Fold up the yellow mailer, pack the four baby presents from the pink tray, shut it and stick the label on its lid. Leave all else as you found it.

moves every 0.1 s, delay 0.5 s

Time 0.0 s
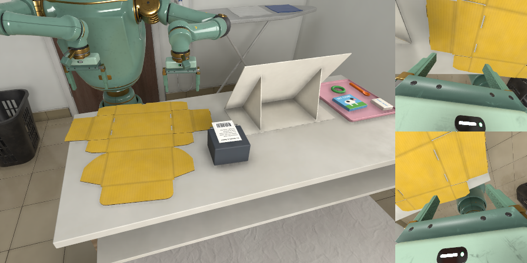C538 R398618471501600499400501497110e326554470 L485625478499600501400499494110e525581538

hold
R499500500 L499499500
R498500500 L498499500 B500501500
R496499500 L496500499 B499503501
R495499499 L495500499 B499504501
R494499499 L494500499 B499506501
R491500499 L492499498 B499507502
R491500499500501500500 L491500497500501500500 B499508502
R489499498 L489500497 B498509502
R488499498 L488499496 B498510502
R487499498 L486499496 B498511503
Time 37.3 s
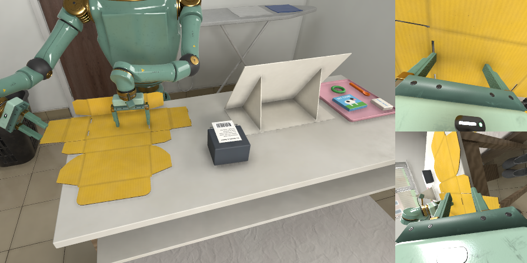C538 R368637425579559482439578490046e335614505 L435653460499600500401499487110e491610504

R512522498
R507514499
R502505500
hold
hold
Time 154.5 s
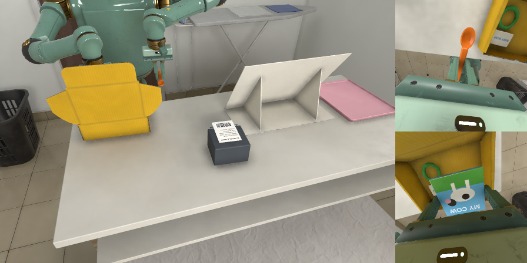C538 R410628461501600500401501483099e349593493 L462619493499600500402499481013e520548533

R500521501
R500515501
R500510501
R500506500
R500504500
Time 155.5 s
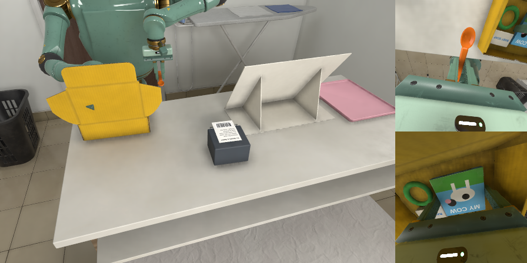C538 R410652458501600499401501483099e353606499 L462619493499600500402499481013e520548533

R499499500
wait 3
R500501501500499500514
R499501501500499500505
R499497501
R499492501
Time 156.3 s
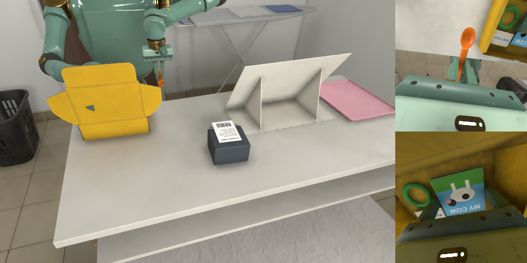C538 R410652458501600499401501483099e352607499 L462619493499600500402499481013e520548533

R500482501
R500473501
R499468500
R497467500500500499500
R493467501501498498500
R489467501501495497500
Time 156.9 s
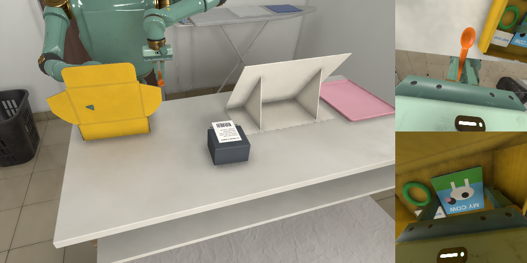C538 R410650458501600499402501482104e352605498 L462619493499600500402499481013e520548533

R486470500501493495500
R482474500500491494500e480493498 L498499500
R478479498500489494500e478498501 L491500494
R474482495500487493500e476500503 L483500487
R470484493499486492500e474502504 L479501484
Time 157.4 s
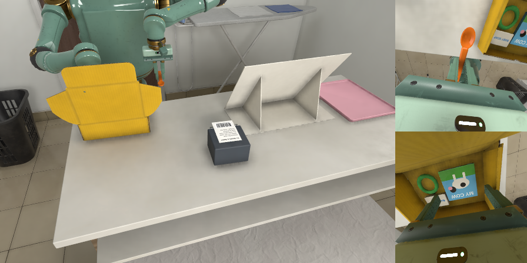C538 R408632458503600499402503480104e346596493 L462619493499600500402499481013e520548533

R467485492499486492500 L477501484
R466486492499485492500e472496505 L475500484499499500500
R468487492499484492500e474495506 L473500482
R473487490498484491500 L471502480
R478487489497485491500 L469504478
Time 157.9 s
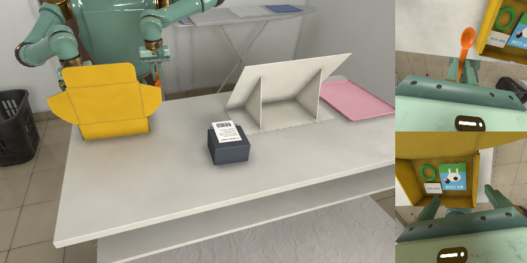C538 R396620456516599500409515460104e332595494 L457619489499600501402499481013e514548527

R482488488496485491500 L466504476
R485489488495485490500 L463505475
R487490488494486490500e495498501 L460507474
R488490487494486490500 L459510473
R490490487495486491500 L465512478499500500500
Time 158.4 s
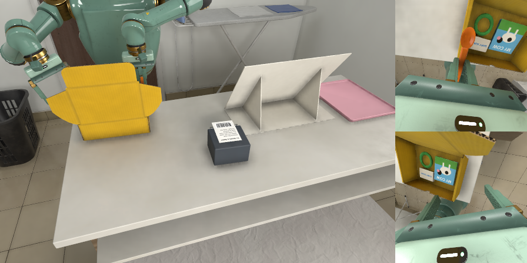C538 R379612451532595504429527435104e321594497 L442621478499600501402499480013e498549517

R493492488495487491500 L474514485
R497492489495488491500 L484520492
R499492490495488492500e505492495 L490526497
R500493489494490493500 L496529498
R501494489492492492500 L499529499
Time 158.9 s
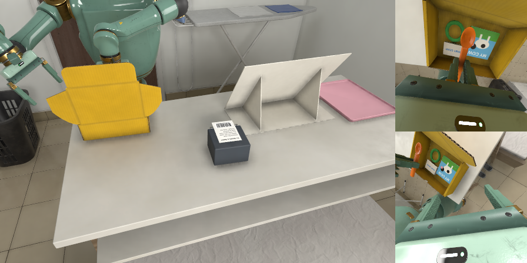C538 R371607444547588506453531417104e319593498 L423624465499600501402500480013e478555509

R503495490492493492500 L500527500
R503495490493493493500 L501524500
R504495489493494494500 L501517501
R504496489493495494500 L501511501
R505496491493495494500 L500507501
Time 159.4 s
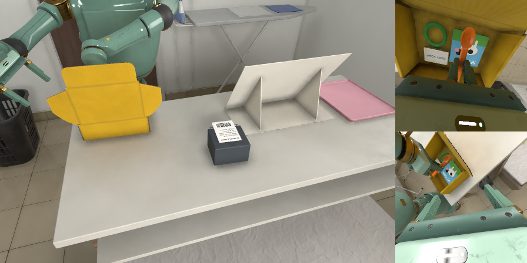C538 R369603436560580511481527405104e324590495 L414638460499600501402499480013e466567507

R505496492494495494500 L500505501
R504498495496497496500
R502499499 L500500501
R500499501
hold
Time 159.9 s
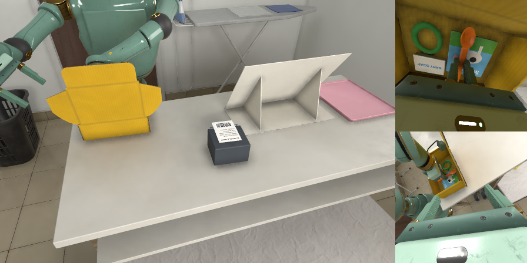C538 R371601430569572509496515401104e330588493 L414649460499600500402499480013e464573508

L500500501500500500517
L500501501
hold
L500496501
L500491501
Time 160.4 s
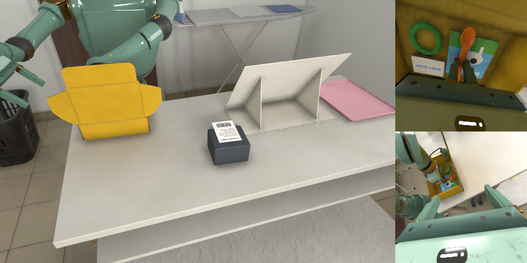C538 R372601428572569508501510401104e331588492 L414650461499600500402499480013e464573508

L501481501500502500500
L502473501500504500500
L502470501500506500500
L503470501500507500500e506479500
L509469502500509500500
